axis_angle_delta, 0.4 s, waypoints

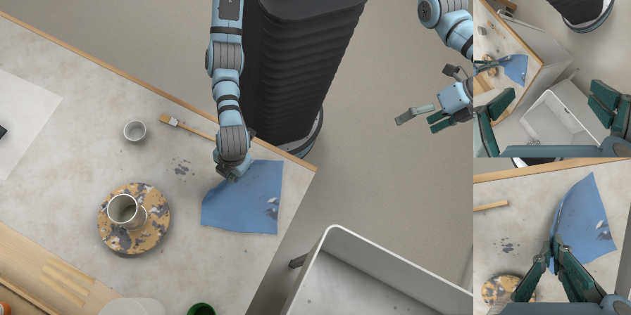R 491 -352 1007, -3 -2 -100, 79 62 -4, 4. L 540 97 1136, -5 -50 -87, 9 86 -50, 120. Camera 800 -428 1998, -33 10 -94, 28 96 0

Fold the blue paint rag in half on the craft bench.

right position: 2.0 2.3 0.8; rotation: -0.07 0.03 1.00 14.5; gripper: 0.0
left position: 0.0 0.0 0.0; rotation: -0.90 0.03 -0.43 0.1
